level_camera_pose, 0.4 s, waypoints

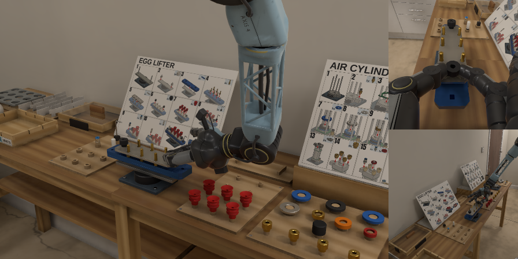R -54 490 1076, -73 38 57, 61 -2 79, 13, tips 0 -20 176, 30 103 174, 0 16 178, -30 95 176. Base. Camera 1381, 0 36 93, 100 1 0
R487623519427538557561498579013t500500500i500500500m500500500r500500500 B500500500

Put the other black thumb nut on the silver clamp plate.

R487623519427538557561498579014t500499500i500500501m500501500
